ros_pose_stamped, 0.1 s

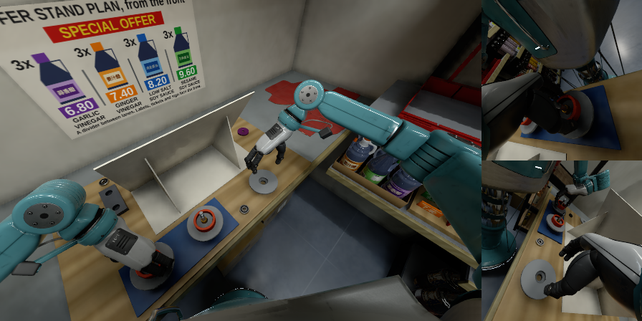R 455 -146 113, 0 0 -100, -23 97 0, 68, tips 15 5 124, 21 88 125, 4 88 125. L 249 179 72, 1 3 -100, 45 89 3, 51, tips 15 -12 124, 21 -79 125, 4 -78 125. Base. Camera 130 -13 526, 65 -11 -75, -16 -99 0
right_pose: {position: {x: 0.4548, y: -0.1458, z: 0.1135}, orientation: {x: 0.117, y: -0.993, z: 0.000, w: 0.002}}
right_gripper: {position: 0.0683}
right_thumb: {thumb_x: 0.0151, thumb_y: 0.0048, thumb_z: 0.1244}
right_index: {index_x: 0.0214, index_y: 0.0880, index_z: 0.1254}
right_middle: {middle_x: 0.0040, middle_y: 0.0882, middle_z: 0.1254}
left_pose: {position: {x: 0.2492, y: 0.1786, z: 0.0720}, orientation: {x: 0.231, y: 0.973, z: 0.017, w: 0.003}}
left_gripper: {position: 0.0513}
left_thumb: {thumb_x: 0.0154, thumb_y: -0.0124, thumb_z: 0.1244}
left_index: {index_x: 0.0212, index_y: -0.0792, index_z: 0.1250}
left_middle: {middle_x: 0.0041, middle_y: -0.0781, middle_z: 0.1249}
base: {forward: 0.0000, left: 0.0000, turn_left: 0.000}

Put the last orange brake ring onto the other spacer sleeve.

right_gripper: {position: 0.0685}
right_thumb: {thumb_x: 0.0153, thumb_y: 0.0043, thumb_z: 0.1244}
right_index: {index_x: 0.0214, index_y: 0.0882, index_z: 0.1253}
right_middle: {middle_x: 0.0041, middle_y: 0.0884, middle_z: 0.1255}
left_pose: {position: {x: 0.2493, y: 0.1786, z: 0.0680}, orientation: {x: 0.231, y: 0.973, z: 0.017, w: 0.004}}
left_gripper: {position: 0.0365}
left_thumb: {thumb_x: 0.0153, thumb_y: -0.0228, thumb_z: 0.1236}
left_index: {index_x: 0.0209, index_y: -0.0720, index_z: 0.1242}
left_middle: {middle_x: 0.0043, middle_y: -0.0738, middle_z: 0.1240}
